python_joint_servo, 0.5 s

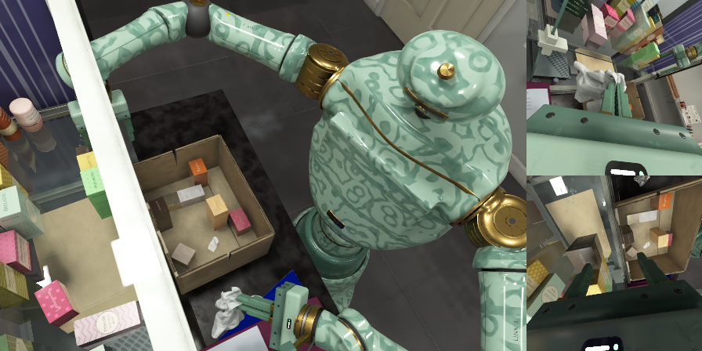R joints 108 67 -96 79 137 -112 -26, 497 -460 407, 5 13 -99, -97 26 -1, 79. L joints 73 46 -73 117 77 -38 58, 496 20 412, 41 -81 -42, -58 -58 57, 3. Torso joints 363. Base. Camera 633 102 1171, -40 -31 -86, -74 66 11
right.servo_j([1.892, 1.171, -1.684, 1.385, 2.393, -1.957, -0.452])
right.gripper.move(0.079)
left.servo_j([1.278, 0.796, -1.276, 2.046, 1.352, -0.657, 1.010])
left.gripper.move(0.003)
torso.move(0.363)
base.move(0.000, 0.000, 0.000)

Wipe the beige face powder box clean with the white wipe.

right.servo_j([1.753, 1.112, -1.717, 1.831, 2.037, -1.780, -0.331])
left.servo_j([1.278, 0.796, -1.275, 2.047, 1.349, -0.659, 1.013])
left.gripper.move(0.005)
